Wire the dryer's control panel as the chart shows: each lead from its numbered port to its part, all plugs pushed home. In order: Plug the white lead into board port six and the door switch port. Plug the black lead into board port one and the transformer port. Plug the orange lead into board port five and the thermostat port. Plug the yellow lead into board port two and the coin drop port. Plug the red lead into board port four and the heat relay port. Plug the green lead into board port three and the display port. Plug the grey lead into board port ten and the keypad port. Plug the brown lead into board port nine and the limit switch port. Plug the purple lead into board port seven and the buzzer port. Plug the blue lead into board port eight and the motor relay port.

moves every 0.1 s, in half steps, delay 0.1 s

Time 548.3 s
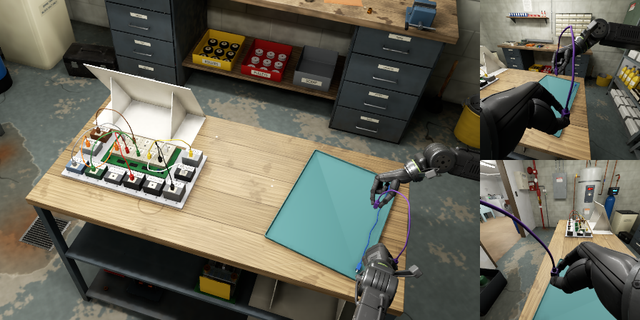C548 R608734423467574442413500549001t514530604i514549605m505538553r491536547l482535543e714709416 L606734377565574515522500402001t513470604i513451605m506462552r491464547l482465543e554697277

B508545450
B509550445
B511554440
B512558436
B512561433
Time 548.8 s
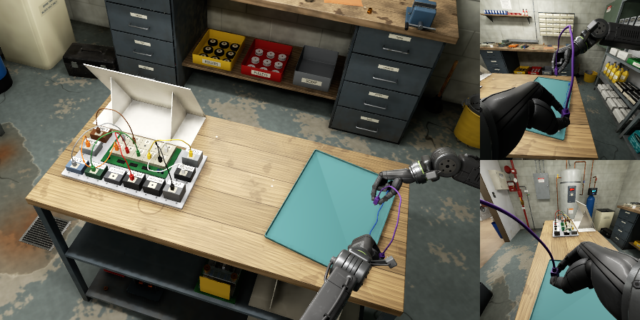C548 R609734427457575449424500565001t514530604i514549605m505538553r491536547l482535543e712709399 L599734381567574502503501400001t513470604i513451605m506462552r491464547l482465543e528697294

B513563430
B513564429
B513564429
B513564429
B513563431
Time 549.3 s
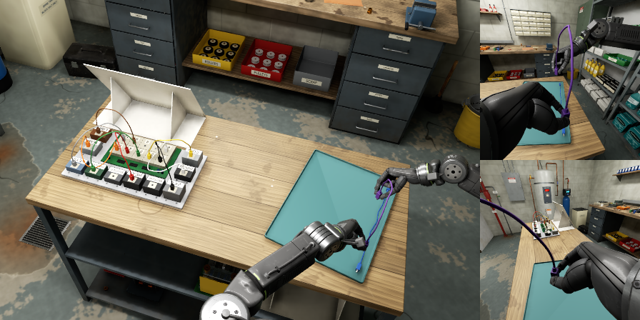C548 R612734432445575463444500583001t514530604i514549605m505538553r491536547l482535543e705709378 L590734390565574485476501403001t513470604i513451605m506462552r491464547l482465543e500697325

B512561433
B512557437
B511553441
B509549446
B508544451
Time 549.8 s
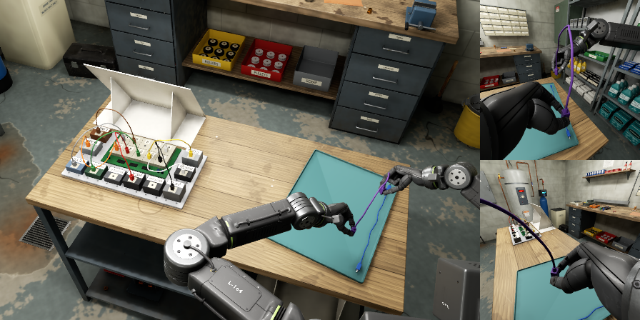C548 R616734436438575477466500594001t514530604i514549605m505538553r491536547l482535543e693709361 L585734401560574469453501412001t513470604i513451605m506462552r491464547l482465543e481697360

B507538458
B505532465
B504525473
B503518480
R503498495 B502510488
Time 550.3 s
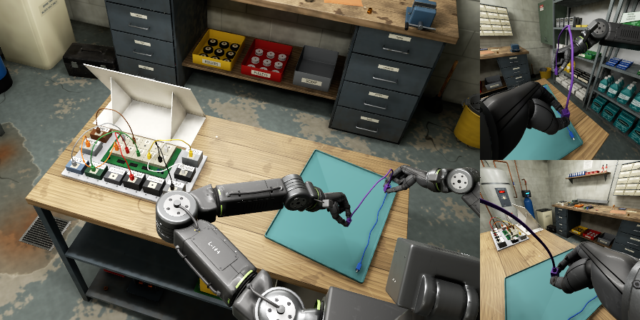C548 R619734437435575487481500598001t514530604i514549605m505538553r491536547l482535543e684709351 L583734408554574460440501420001t513470604i513451605m506462552r491464547l482465543e474697382

B500504496
B500503500
B501508501
B502513500
B502518500
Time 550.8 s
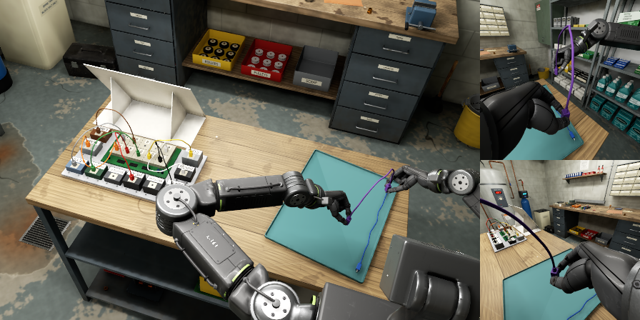C548 R620734437434574489483500598001t514530604i514549605m505538553r491536547l482535543e681709351 L583733409553574459439501421001t513470604i513451605m506462552r491464547l482465543e472697386

B502523500
B503528500
B504532500
B504537500
B504541501
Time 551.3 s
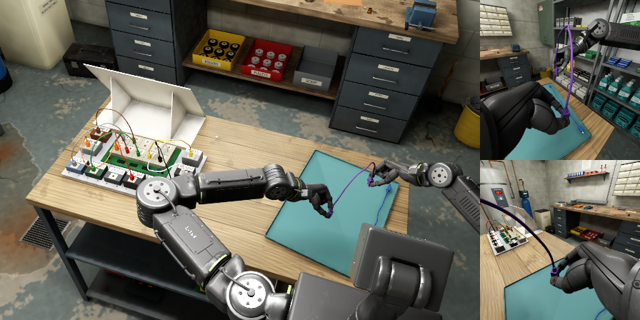C548 R607734443434575488483500598001t514530604i514549605m505538553r491536547l482535543e669709356 L570734415553574459439501421001t513470604i513451605m506462552r491464547l482465543e460697392

B505545501
B506548500
B506552500
B506555500
B507558500
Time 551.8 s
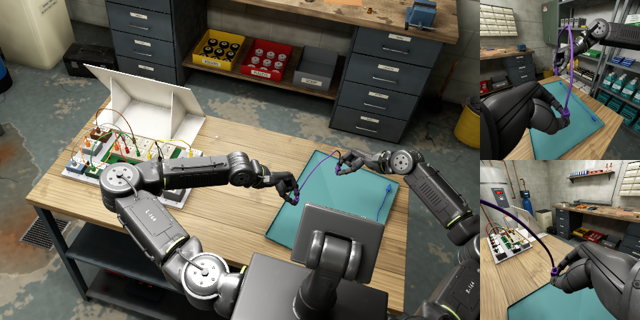C548 R583734454434575488483500598001t514530604i514549605m505538553r491536547l482535543e646709367 L547734425553574459439501421001t513470604i513451605m506462552r491464547l482465543e437697402

B507561500
B507563500
B507565501
B508566501
B508567500
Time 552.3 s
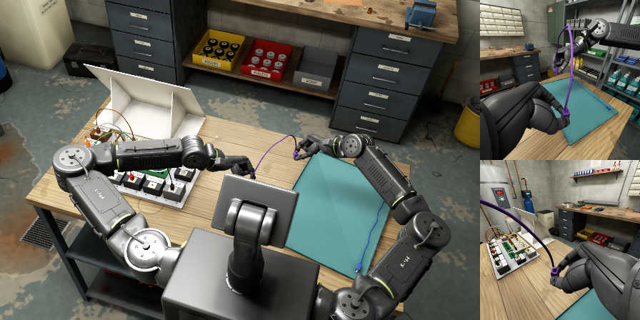C548 R552734468434575488482500598001t514530604i514549605m505538553r491536547l482535543e615709381 L515734439553574459439501421001t513470604i513451605m506462552r491464547l482465543e406697416

B508568500
B507568500
B507568500
B508568501
B508567501
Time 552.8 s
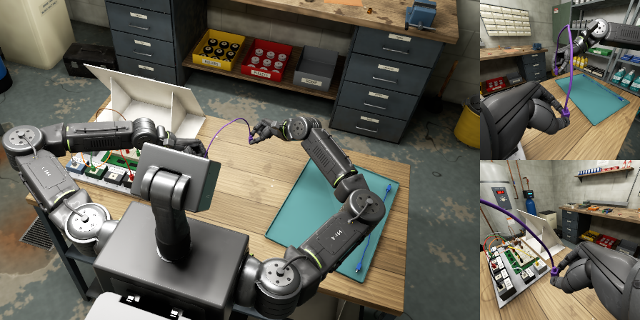C548 R518734483435575488482500598001t514530604i514549605m505538553r491536547l482535543e581709396 L481734454553574459439501421001t513470604i513451605m506462552r491464547l482465543e372697431

B507566500
B507565500
B507563500
B507560500
B507558500
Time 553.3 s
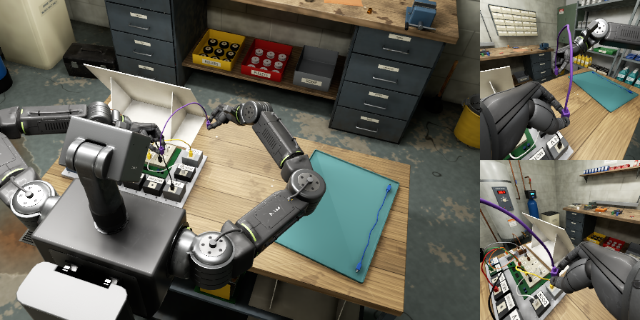C548 R484734498435575488482500598001t514530604i514549605m505538553r491536547l482535543e547709411 L448734469554574459439501421001t513470604i513451605m506462552r491464547l482465543e338697445

B507555501
B506552501
B505549500
B505545500
B505541500
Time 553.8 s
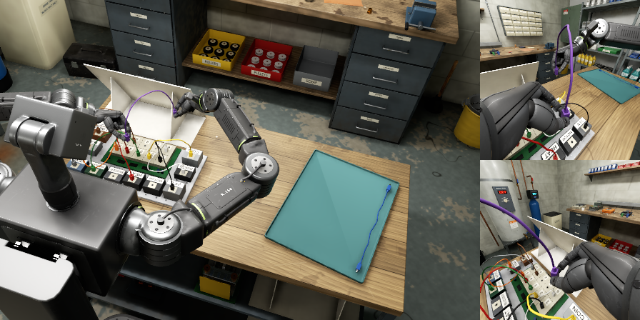C548 R457734510435575488482500598001t514530604i514549605m505538553r491536547l482535543e520709424 L420734482554574459439501421001t513470604i513451605m506462552r491464547l482465543e311697458

Rt502513496i502484494 B504536500
B503532500
B503528500
B503523500
B502518500
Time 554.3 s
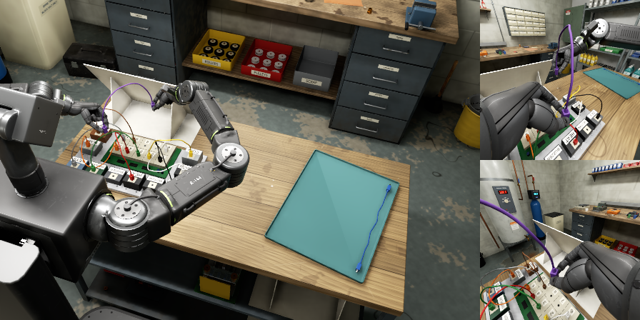C548 R439734518435575488482500598001t514529605i514548605m505538553r491536547l482535543e502709431 L403734489554574460439501421001t513470604i513451605m506462552r491464547l482465543e293697465

Rt502515495i502486494 B501513500
B501508500
hold
hold
hold
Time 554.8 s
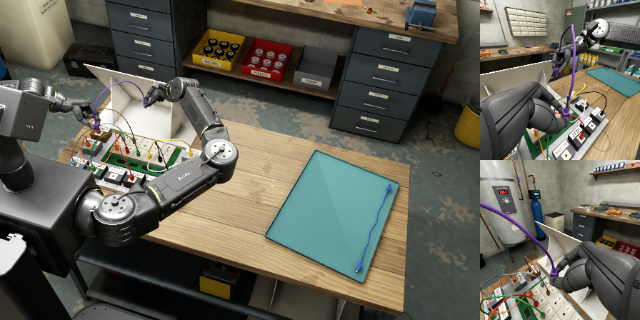C548 R433734521435575488482500598001t514529605i515548605m505538553r491536547l482535543e497709434 L397734492554574460439501421001t513470604i513451605m506462552r491464547l482465543e288697468

hold
hold
Rt502518493i501483492 Lt503483494i503516494
R499502498t504525489i503477488 L500502494t504476489i504522489
R501506497t504526488i503476487 L503506491t504475489i504523489
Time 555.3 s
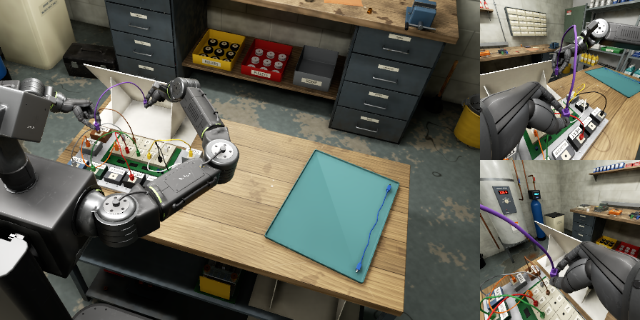C548 R434734521435575488482500598001t514529605i516548605m505538553r491536547l482535543e497709434 L397734492554574460439501421001t513470604i513451605m506462552r491464547l482465543e288697468

R501510497t505526488i503475487 L503508489i504524488
R501512497i505476488 L503510489
R501512497 L502510487
R501512497 L502510487
R501512497t501526488i505475487 L502510487
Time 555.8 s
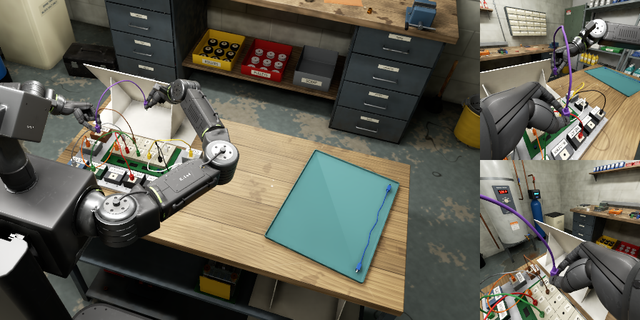C548 R434736521435575488482500598000t516530605i513548605m505538553r491536547l482535543e497710434 L397735490553574460439501421000t514470604i513451605m506462552r491464547l482465543e288698468

R501512497 L502510487
R499512498 L502510487
R499510498 L502510487
R499510498 L502510487
R502510499 L502510487
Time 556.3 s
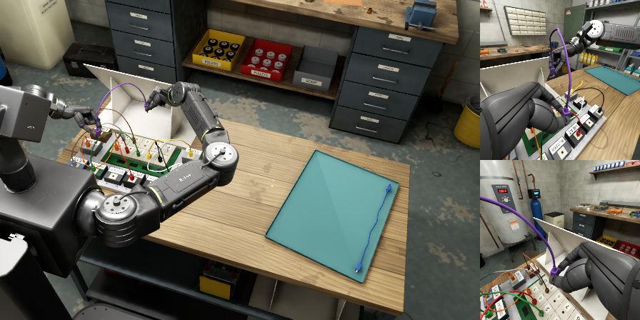C548 R434738521435575488482500598000t516530604i513548605m505538553r491536547l482535543e496711434 L398738488554574460439501421000t514470604i513451605m506462552r491464547l482465543e288699468

R502512499t500525488 L502510487
R502512499 L502512487
R500512500 L502512487
R500512500 L502510487
R499512498 L502510487
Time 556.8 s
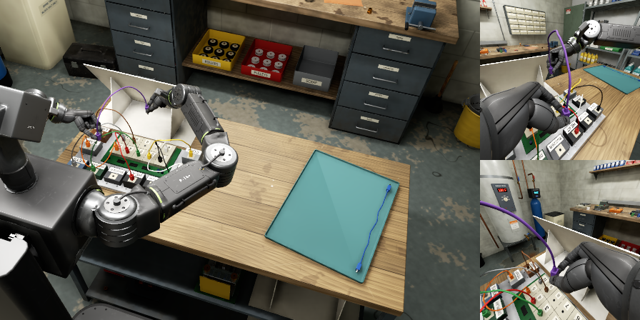C548 R434741521435575488482500598000t515530604i513548605m505538553r491536547l482535543e496713434 L398740486554574460439501421000t514470604i513451605m506462552r491464547l482465543e288700468

R501510497 L502510487
R501510497 L502510487
R502510499 L502510487
R502512499t499525488i505474486 L502510487
R502512499 L502512487
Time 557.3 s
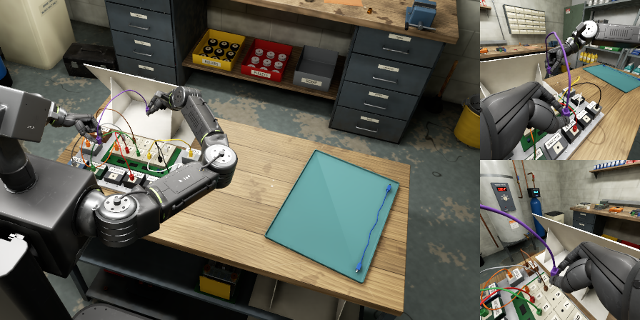C548 R434743521435575488482500598000t515530604i513548605m505538553r491536547l482535543e496714434 L398742484554574460439501421000t514470604i513451605m506462552r491464547l482465543e288701468

R499512498 L502512487
R499512498 L502510487
R499512498t506525489 L502510487
R501512497 L501510485
R501512497t511524489 L502512487
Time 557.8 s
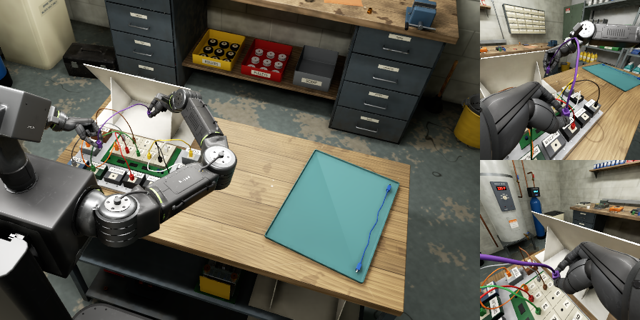C548 R434746522435575488482500598000t506531603i514548605m505538553r491536547l482535543e495715434 L399745482554574460439501421000t514470604i513451605m506462552r491464547l482465543e288702468

R502512499 L500512487
R500512500t512525489 L501512489
R500512500 L501512489t502476489
R499512498 L501510489
R499512498 L501510489
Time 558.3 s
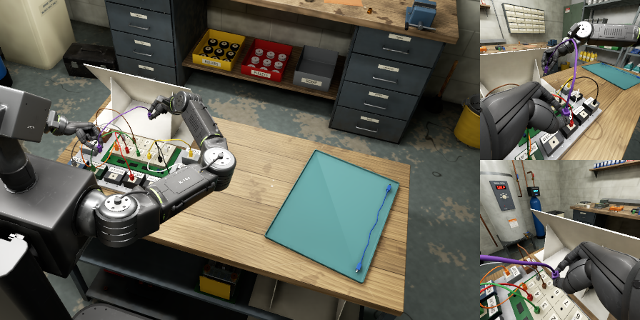C548 R435749522435575488482500598000t508531604i514548605m505538553r491536547l482535543e495717434 L399747480554574460439501421000t514470604i513451605m506462552r491464547l482465543e288703468

R499512498 L501510489
R500512500t510526488i504476487 L501512489
R500512500 L501512489
R502512499 L503512489
R501512497 L501512489
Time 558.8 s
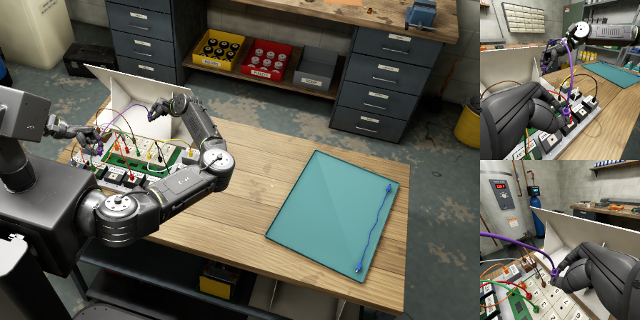C548 R435752523435575488482500598001t514530605i514548605m505538553r491536547l482535543e494719435 L399750479554574460439501421000t514470604i513451605m506462552r491464547l482465543e288705468

R501512497t502527488 L501514491
R502512499t499526488 L499514492
R500512500 L500514494
R500512500 L500514494e506500505
R500512500t497525488 L501514496
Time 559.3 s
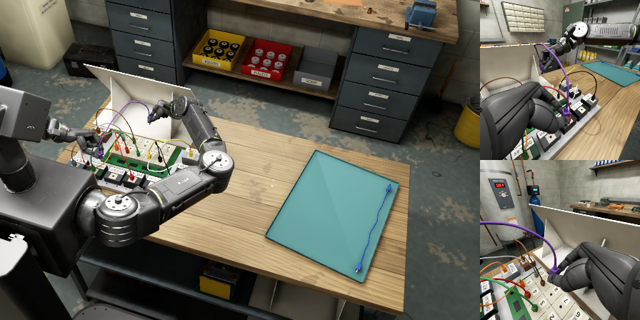C548 R435754523435575488482500598000t519530605i513548605m505538553r491536547l482535543e493720435 L399752477554574460439501421000t514470604i513451605m506462552r491464547l482465543e288707468

R502512499 L501514496
R502512499 L501516496
R502512499t496525489 L500516494
R500512500 L500514494
R499512498 L501514496
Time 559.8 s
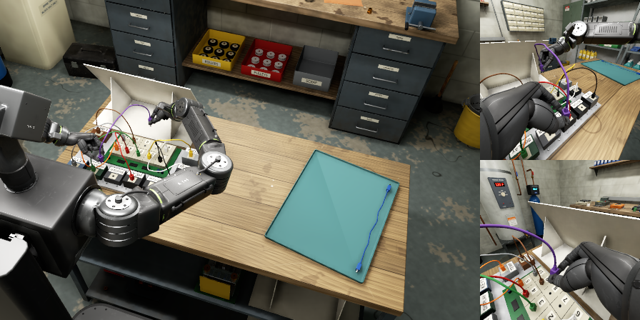C548 R435757523435575488482500598000t518530605i513548605m505538553r491536547l482535543e493721435 L399756477554574460439500421000t514470604i513451605m506462552r491464547l482465543e288707468

R499512498 L501514496
R501512497 L501514497
R502512499t502526488i505475487 L503514497
R502512499 L503516497
R502512499t506526488 L501516497
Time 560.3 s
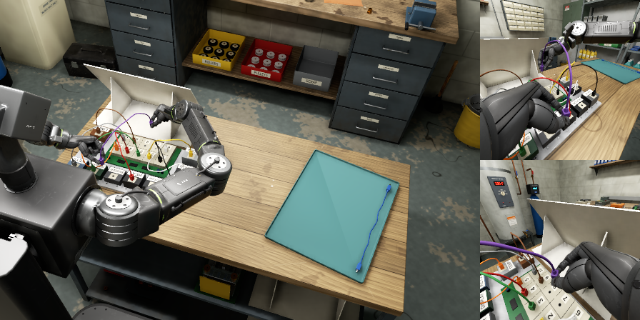C548 R435760524435575488482500598000t510530605i514548605m505538553r491536547l482535543e492723435 L399758477554574460439501421000t514470604i513451605m506462552r491464547l482465543e289709468

R499512498e495502506 L501514497
R499512498 L501514497
R499512498 L501514497
R501510497t508526488 L501514497
R501512497 L501514497
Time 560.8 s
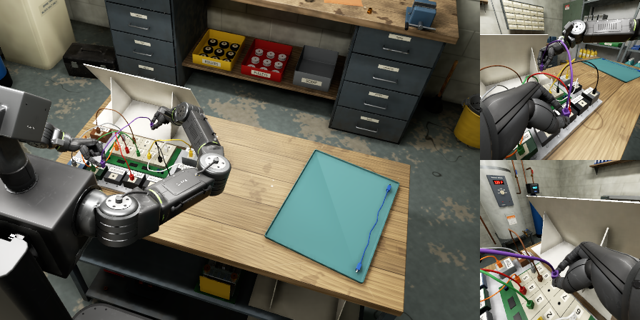C548 R435762524435575488482500598000t509530604i514548605m505538553r491536547l482535543e491724435 L399762477554574460439501421000t514470604i513451605m506462552r491464547l482465543e289711469

R502512499 L502516499
R500512500 L500516500
R500512500 L500514500
R500512500 L500514500
R500510500 L500514500
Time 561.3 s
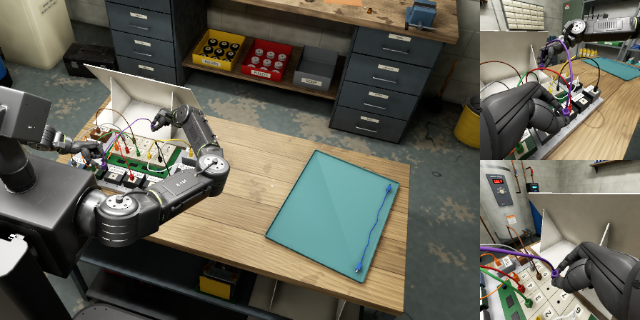C548 R435765524435575488482500598000t510530605i514548605m505538553r491536547l482535543e490725436 L400765477554574460439501421000t514470604i513451605m506462552r491464547l482465543e290713469

R502510499t509526487i505476487 L500516500
R501512497 L500514500501500502500
R501512497 L500514500
R499512498t505526488 L501514502t501476489i505525488
R499512498 L501514504
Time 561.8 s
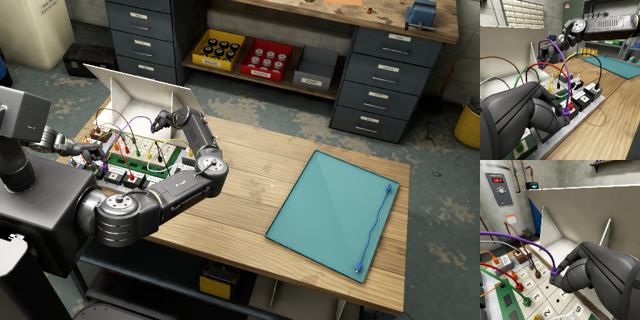C548 R435768525435575488482500598000t516530604i513548605m505538553r491536547l482535543e489727436 L399768478553574460439500421000t514470604i513451605m506462552r491464547l482465543e290714469

R499512498t499525488 L502512506
R501512497 L500512506
R501512497 L501512508t504475488i505526487
R501512497 L501512508
R499512498t498525488 L501512508
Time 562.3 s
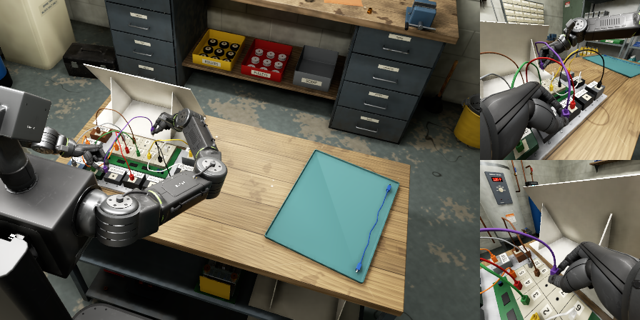C548 R436770525435575488482500598000t518530604i513548605m505538553r491536547l482535543e489728436 L400771479553574459439500421000t511469604i513451605m506462552r491464547l482465543e291715470

R499512498 L501512508
R499512498 L501510508
R501512497 L502510506
R501512497 L502510508
R501512497t498525489i505475487 L501510508
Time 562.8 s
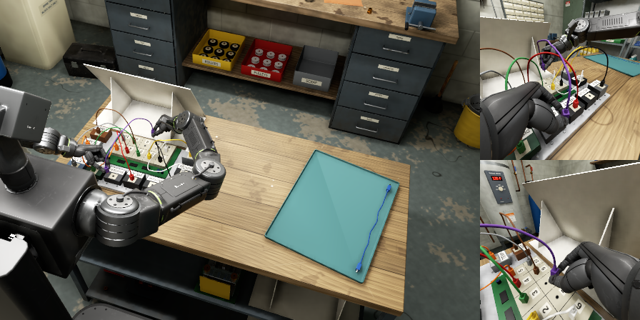C548 R435773525435575488482500598000t516530604i513548605m505538553r491536547l482535543e487730436 L400773481553574459439500421000t512469604i514451606m506462552r491464547l482465543e292716470

R499512498 L501510508
R499512496 L501510508
R499512496 L501510508
R501512496 L501510508
R501512496t504526488 L502510508
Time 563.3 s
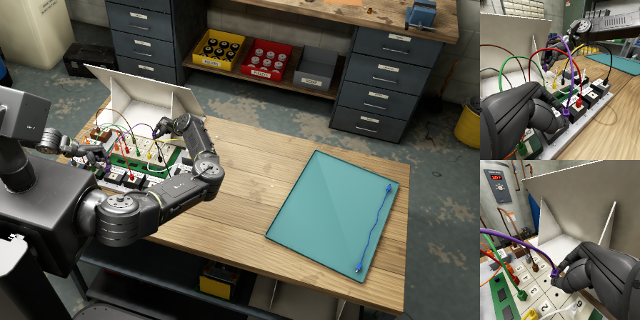C548 R435776525435575488482500598000t511530604i514548605m505538553r491536547l482535543e487731436 L400775483553575460439500421000t512469604i514451606m506462552r491464547l482465543e293716471

R501512496 L502510508
R499512496500498500500t508526488 L502510508
R499512496 L502510508
R499512496 L502510508
R501512496 L502512508
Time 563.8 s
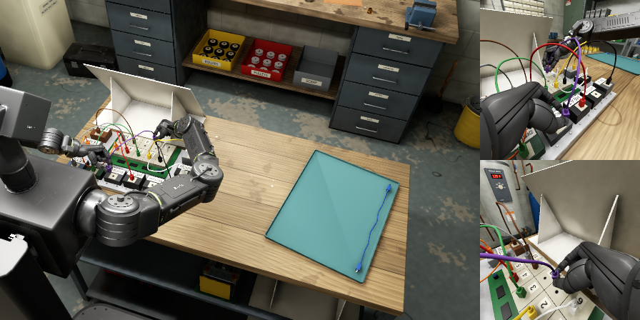C548 R435779525435575487481500598000t508530604i514548605m505538553r491536547l482535543e486733436 L400778485553575459439500421000t512469604i514451606m506462552r491464547l482465543e295717472

R501512496t510526488 L502512508
R501512496 L502512506
R501512496 L502512506
R501512496 L502512506
R499510496 L503512503
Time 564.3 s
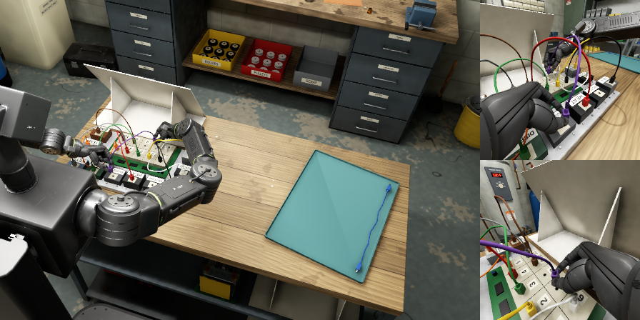C548 R435781524435575487481500598000t511530604i514548605m505538553r491536547l482535543e485734436 L400780487553574460439500421000t512469604i514451606m506462552r491464547l482465543e296717473

R499508496 L503510501
hold
hold
hold
hold
